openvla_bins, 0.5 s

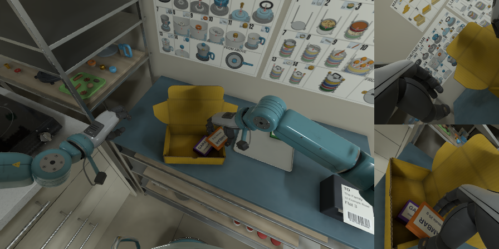R 111 43 622, 0 62 79, -70 -56 44, 55, tips 16 11 124, 21 81 125, 4 81 125. L -198 -2 558, 18 -4 98, -40 91 11, 24, tips 15 -27 124, 21 -67 126, 4 -66 125. Base. Head 0 52. Camera 621, 0 -62 -79

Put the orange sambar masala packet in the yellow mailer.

39 124 137 129 134 134 108 128 128 128 128 128 128 128 128 128 128 128 128 128 128 128 63 128 128 128 128 128 128 128 128 128 128 128 128 128 128
